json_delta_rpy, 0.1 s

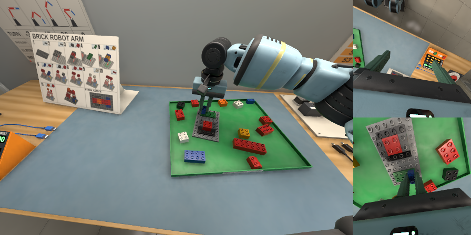R 602 -155 45, 0 0 -100, 35 94 0, 14. L 333 350 319, 0 0 -100, 0 100 0, 110. Base. Head -5 45. Camera 243 -7 363, 70 -6 -71, -9 -100 0

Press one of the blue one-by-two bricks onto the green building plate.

{"right": {"position": {"x": 0.8, "y": -0.3, "z": -2.1}, "grip": 0.00}}
